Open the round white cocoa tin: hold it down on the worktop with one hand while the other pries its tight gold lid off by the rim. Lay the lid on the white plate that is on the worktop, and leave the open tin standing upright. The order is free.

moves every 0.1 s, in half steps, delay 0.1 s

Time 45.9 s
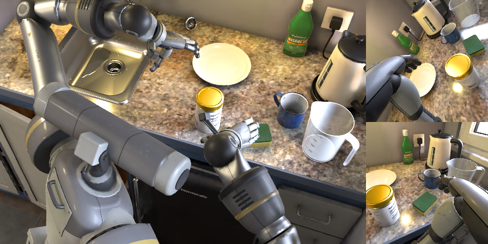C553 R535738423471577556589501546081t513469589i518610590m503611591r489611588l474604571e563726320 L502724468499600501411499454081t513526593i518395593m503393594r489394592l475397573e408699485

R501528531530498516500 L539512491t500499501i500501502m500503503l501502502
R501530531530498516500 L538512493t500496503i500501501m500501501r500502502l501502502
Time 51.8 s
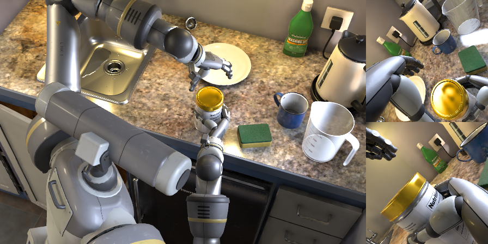C553 R526764463452500588588500548074t513498605i517587605m503581606r490582603l476585587e521800343 L526737463499600501411500454081t513519598i517402598m504401600r490401596l477404580e431683481

L500504500
L500508500t500500501i500499500m500501501r500500501l499500500
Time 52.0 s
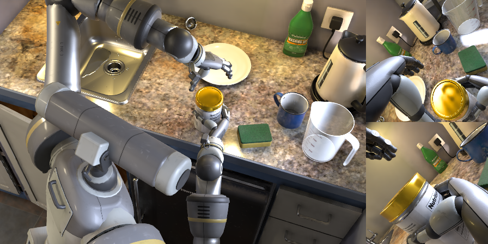C553 R526764463453500588588500547074t512497605i518586605m503580606r489582603l476587586e521800343 L526737463499600501411500454081t513519598i517402598m504401600r490401596l477404580e431683481

Rt501539497l500502499 L501512498t500499501m500501500r500501501
L501516498t500492503i500502501m500502500r500502501l500501500
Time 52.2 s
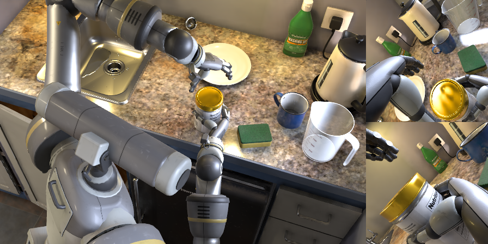C553 R526764463453500588588500547074t513497605i518586605m503580606r489581603l476587585e521800343 L526738463499600501411500454081t513519598i517401598m504401600r490400597l477405581e431683481

L501522498t500499501i500502501m500501501
L501526498t500496502i500503502m500501501r500502501
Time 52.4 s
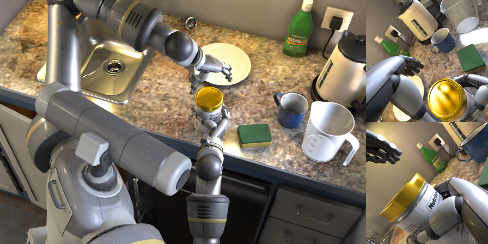C553 R526764463452500588588500548074t513497605i518586605m503580606r489581603l476589585e521800343 L526740463499600501411500454081t513516600i517402599m504403600r490402597l477406582e432683482

L502528496t500504499i500499500m500499500r500500501l499499499
L502530496t500500499i500502502m500502502r500502501l499499499
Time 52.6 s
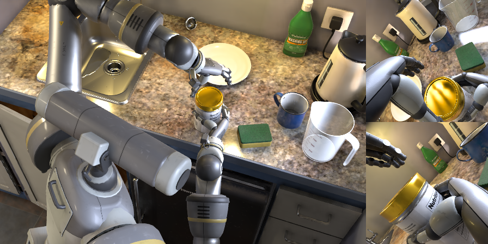C553 R526764463452500588588500548074t513497605i518586605m503580606r489581603l476589585e521800343 L526743463499600501411500454081t513516600i517403600m504403601r490403598l477408583e433684482

L502530496t500494502i500503501m500503501
L501528498t500499500i500502501m500501501r500502501l499499499
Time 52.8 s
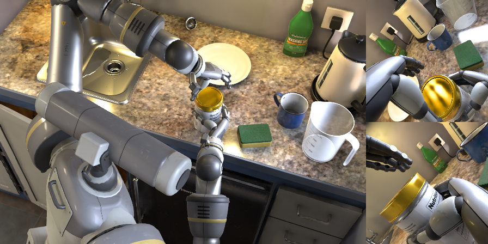C553 R526764463452500588588500548074t513497605i518586605m503580606r489581603l476589585e521800343 L526747462499600501411500454081t513517600i517403600m504403601r490403598l477409583e434684482

L501524498i500503501m500501500
L501520498t500495501i500505502m500502500
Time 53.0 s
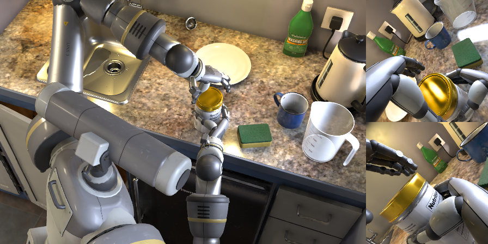C553 R526764463452500588588500548074t513497605i518586605m503580606r490581603l476589585e521800343 L526750462499600501411500454081t513514601i517406601m504404602r490404599l477409584e435685483

L501514498t500501500i501500500m500501500
L500510500t500493502i500502501m500502501
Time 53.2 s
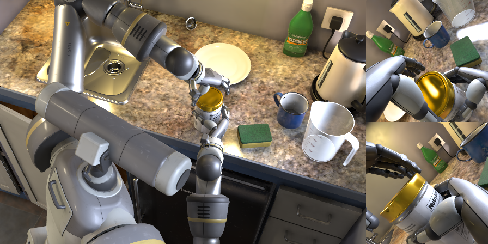C553 R526764463452500588588500548074t513497605i518586605m503580606r490581603l476589585e521800343 L526752462499600501411500454081t513512601i517408602m504406602r490405599l477410584e436685483

L500506500t500504499i500497499m500499500
Lm500500501l499497498
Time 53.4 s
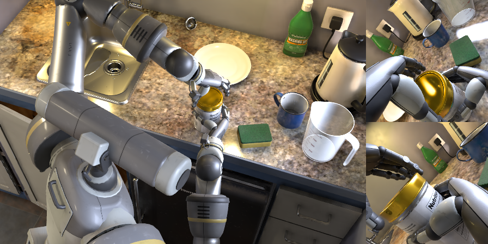C553 R526764463452500588588500548074t513497605i518586605m503580606r490581603l476589585e521800343 L526753462499600501411500454081t513511602i518408602m504406602r490405599l477410584e436685483

Lm500499500
Lt500501500i500500501r500501501l500504502
